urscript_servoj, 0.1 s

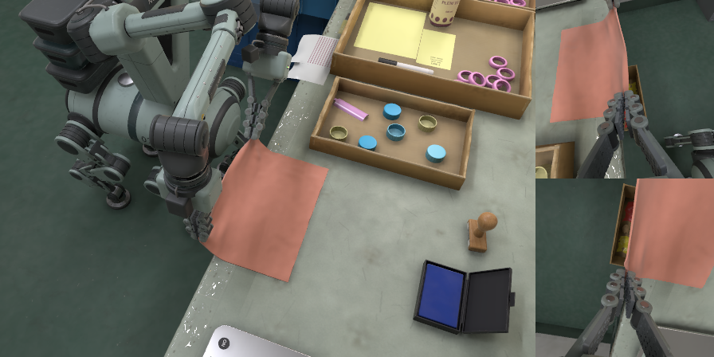R joints 113 -4 89 83 68 95 -170, 476 -544 811, -1 0 -100, 100 0 -1, 3. L joints 103 1 -87 85 -74 53 -3, 476 -295 812, 2 -66 -75, -100 -5 1, 2. Torso joints 124. Camera 724 -878 1500, -21 56 -80, 94 35 0
servoj([1.9649, -0.0625, 1.5518, 1.4408, 1.1790, 1.6587, -2.9690]) # right
rq_move(249) # right
servoj([1.7999, 0.0230, -1.5117, 1.4839, -1.2969, 0.9293, -0.0543]) # left
rq_move(250) # left
set_torso([0.124])

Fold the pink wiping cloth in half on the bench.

servoj([2.0050, -0.0384, 1.5904, 1.3493, 1.1338, 1.6679, -2.8960]) # right
rq_move(255) # right
servoj([1.8123, 0.0045, -1.4944, 1.4103, -1.2617, 0.9741, -0.0758]) # left
rq_move(255) # left
